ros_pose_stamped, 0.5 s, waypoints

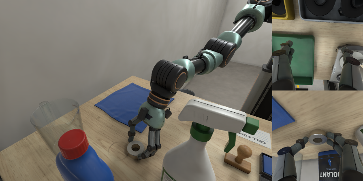R 763 -404 22, 42 -14 -90, 31 95 0, 49, tips 0 -34 146, 12 32 146, -12 33 147. L 656 237 89, 0 0 -100, 0 -100 0, 126, tips 0 75 145, 12 -74 147, -12 -74 147. Camera 981 -242 395, -67 -51 -53, -60 80 -1
right_pose: {position: {x: 0.7626, y: -0.4041, z: 0.0221}, orientation: {x: 0.152, y: 0.963, z: -0.036, w: 0.222}}
right_gripper: {position: 0.0494}
right_thumb: {thumb_x: 0.0000, thumb_y: -0.0341, thumb_z: 0.1457}
right_index: {index_x: 0.0115, index_y: 0.0320, index_z: 0.1464}
right_middle: {middle_x: -0.0115, middle_y: 0.0327, middle_z: 0.1469}
left_pose: {position: {x: 0.6562, y: 0.2374, z: 0.0895}, orientation: {x: -1.000, y: 0.000, z: 0.001, w: 0.000}}
left_gripper: {position: 0.1261}
left_thumb: {thumb_x: 0.0000, thumb_y: 0.0752, thumb_z: 0.1454}
left_index: {index_x: 0.0115, index_y: -0.0741, index_z: 0.1465}
left_middle: {middle_x: -0.0115, middle_y: -0.0741, middle_z: 0.1465}

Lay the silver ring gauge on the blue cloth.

right_pose: {position: {x: 0.7626, y: -0.4039, z: 0.0362}, orientation: {x: 0.152, y: 0.963, z: -0.036, w: 0.222}}
right_gripper: {position: 0.0275}
right_thumb: {thumb_x: 0.0000, thumb_y: -0.0077, thumb_z: 0.1364}
right_index: {index_x: 0.0115, index_y: 0.0095, index_z: 0.1403}
right_middle: {middle_x: -0.0115, middle_y: 0.0112, middle_z: 0.1405}
left_pose: {position: {x: 0.6567, y: 0.2370, z: 0.0892}, orientation: {x: -1.000, y: 0.000, z: 0.001, w: 0.000}}
